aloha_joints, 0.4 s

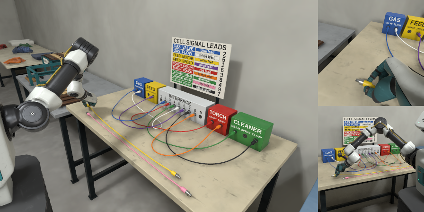R joints -26 135 98 -117 40 -31, 542 -477 36, 49 8 -87, 16 -99 0, 3, tips 16 34 124, 16 59 125, 7 45 62, -10 42 56, -22 41 51. Torso joints 217. Base. Camera -713 -206 587, 76 -49 -42, -54 -84 1
[-0.450, 2.350, 1.713, -2.034, 0.701, -0.549, 0.03, 0.016, 0.034, 0.124, 0.016, 0.059, 0.125, 0.007, 0.045, 0.062, -0.010, 0.042, 0.056, -0.022, 0.041, 0.051, 0.217, 0.000, 0.000, 0.000]

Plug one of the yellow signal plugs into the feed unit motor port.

[-0.351, 2.297, 1.666, -1.860, 0.997, -0.530, 0.00, 0.018, 0.047, 0.120, 0.018, 0.047, 0.121, 0.007, 0.045, 0.062, -0.010, 0.043, 0.056, -0.021, 0.041, 0.051, 0.217, 0.000, 0.000, 0.000]
